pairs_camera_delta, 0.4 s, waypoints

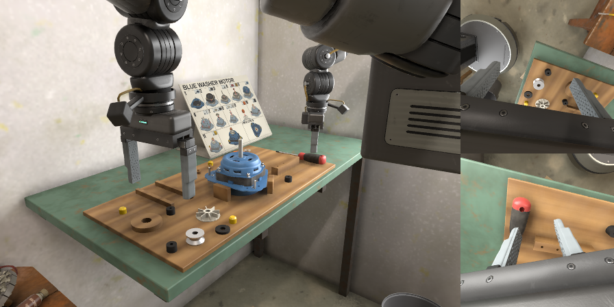R 279 -24 1151, 1 95 32, -23 31 -92, 52. L -115 47 567, 1 95 32, -84 -16 51, 110. Base. Camera 430, -1 -95 -32

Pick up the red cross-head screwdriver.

R: position x=+19 y=+1 z=+22 rotation rx=+0.2 ry=+24.4 rz=+8.1 | L: position x=+0 y=+0 z=+0 | base forward=+0 left=+0 turn_left=+0.0
